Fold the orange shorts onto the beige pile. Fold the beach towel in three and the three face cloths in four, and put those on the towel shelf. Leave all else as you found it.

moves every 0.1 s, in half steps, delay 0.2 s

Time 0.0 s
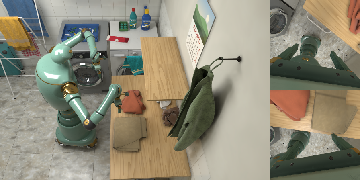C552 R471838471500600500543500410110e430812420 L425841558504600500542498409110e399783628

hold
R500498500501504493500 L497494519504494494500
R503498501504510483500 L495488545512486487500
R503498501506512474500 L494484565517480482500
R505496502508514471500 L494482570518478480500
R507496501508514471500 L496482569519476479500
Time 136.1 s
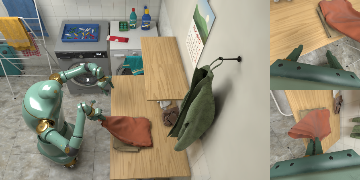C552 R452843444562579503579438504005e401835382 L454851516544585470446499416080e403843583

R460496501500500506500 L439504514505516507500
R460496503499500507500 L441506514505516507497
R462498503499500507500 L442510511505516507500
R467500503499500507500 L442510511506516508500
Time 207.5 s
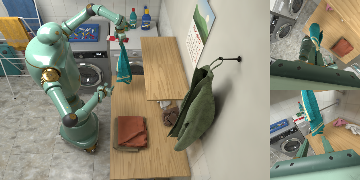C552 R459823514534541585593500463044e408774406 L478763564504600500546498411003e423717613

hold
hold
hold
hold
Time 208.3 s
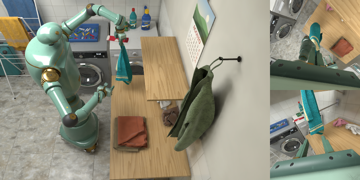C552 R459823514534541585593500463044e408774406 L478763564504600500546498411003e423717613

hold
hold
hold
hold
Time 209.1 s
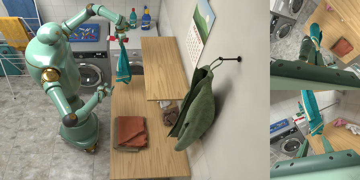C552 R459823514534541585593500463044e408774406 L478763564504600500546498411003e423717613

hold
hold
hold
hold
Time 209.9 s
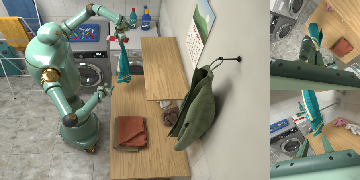C552 R459823514534541585593500463044e408774406 L478763564504600500546498411003e423717613

hold
hold
hold
hold
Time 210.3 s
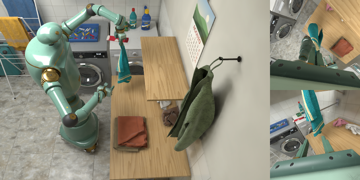C552 R459823514534541585593500463044e408774406 L478763564504600500546498411003e423717613

hold
hold
hold
hold
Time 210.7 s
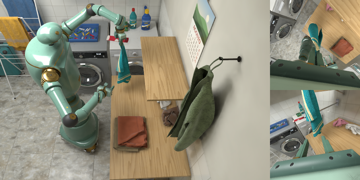C552 R459823514534541585593500463044e408774406 L478763564504600500546498411003e423717613

hold
hold
hold
hold
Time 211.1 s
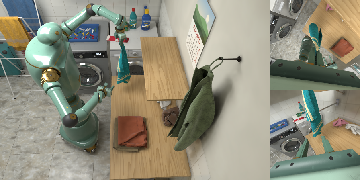C552 R459823514534541585593500463044e408774406 L478763564504600500546498411003e423717613

R501508502 L500498500502510499500
R504518505 L500498500501522497500
R505522507498498501500 L500498500500526496500
R507520506 L498496501500528494500
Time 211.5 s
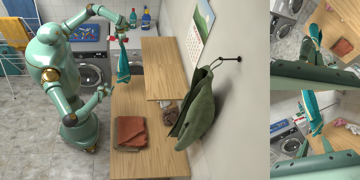C552 R459825515534541585593500463044e408775407 L478763564505600500542498409003e424717613

R506520504498498501500 L498496501500528494500
R506520504 L498496501500528496500
R508520503498500501500 L500496500500530496500
R508520503498498501500 L499496498500530496500
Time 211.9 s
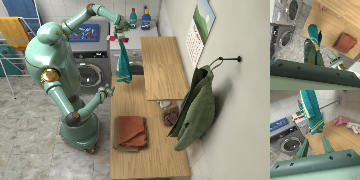C552 R460829516533542585593500464044e412774409 L477763565508600499525497403003e423718616

R506520504496498502500 L497496499498530496500
R506518504 L498496501498528496500
R504522505498498501500 L498498501500528494500
R506520504 L498496501500528494500
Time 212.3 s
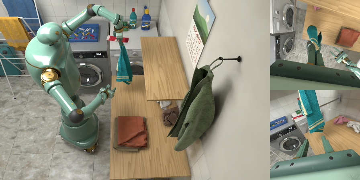C552 R462833517532543584594500465044e417771412 L477762565511599496503496400003e424720618

R506520504498498501500 L498496501500528496500
R506520504 L500496500500530496500
R506518504497500499500 L500498500500528496500
R506518504497500499500 L498498501500528496500
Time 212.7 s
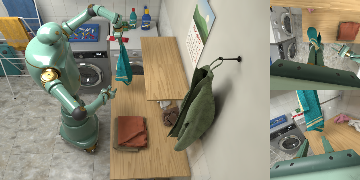C552 R463838518531544584594500466044e421770416 L477762566514599494483496402003e424723620

R506520504496498502500 L497496499500528494500
R507520506 L497494499500528494500
R505520507 L500496500498528496500
R504520505498498501500 L500498500498526496500
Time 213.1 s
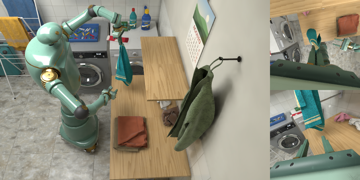C552 R465842519530546584594499467044e425771420 L476761566516598490460497408003e424725623

R503512501 L499498498499518498500
hold
hold
hold
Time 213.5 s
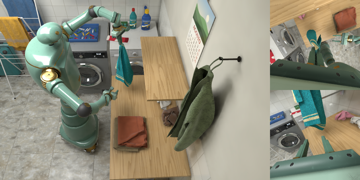C552 R465846520528547584595500468044e426771422 L477761566516598487446498416003e425727624

hold
hold
hold
hold
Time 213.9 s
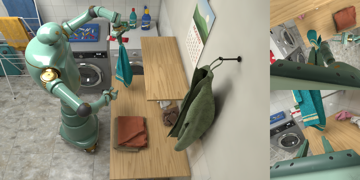C552 R465846520529547584595500468044e426771422 L476761566516598487446498416003e425727624

hold
hold
hold
hold
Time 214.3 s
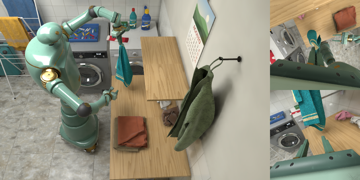C552 R465846520529547584595500468044e426771422 L476761566516598487446498416003e425727624

hold
hold
hold
hold
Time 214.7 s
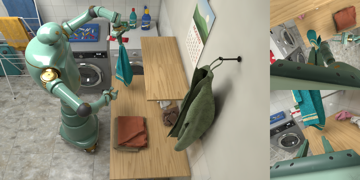C552 R465846520529547584595500468044e426771422 L476761566516598487447498416003e425727624

hold
hold
hold
hold
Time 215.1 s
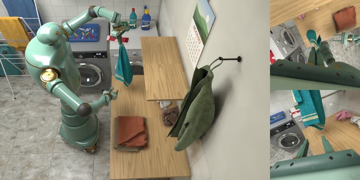C552 R465846520529547584595500468044e426771422 L476761566516598487447498416003e425727624

hold
hold
hold
hold
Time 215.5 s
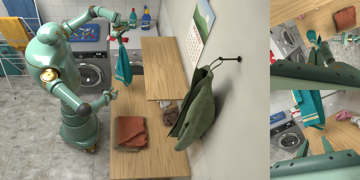C552 R465846520529547584595500468044e426771422 L476761566516598487447498416003e425727624

hold
hold
hold
hold
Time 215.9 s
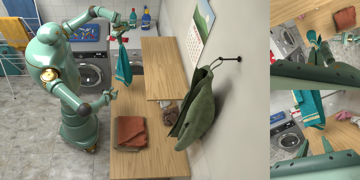C552 R465846520529547584595500468044e426771422 L476761566516598487447498416003e425727624

hold
hold
hold
hold
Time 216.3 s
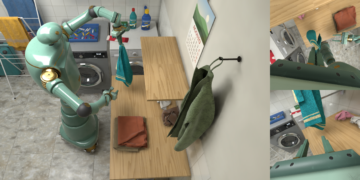C552 R465846520529547584595500468044e426771422 L476761566516598487447498416003e425727624

hold
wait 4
R507500506500496500500 L498498501499512498500
R516498507498490501505 L498498501499522498500
R520496507497486499500 L500500500500526500500
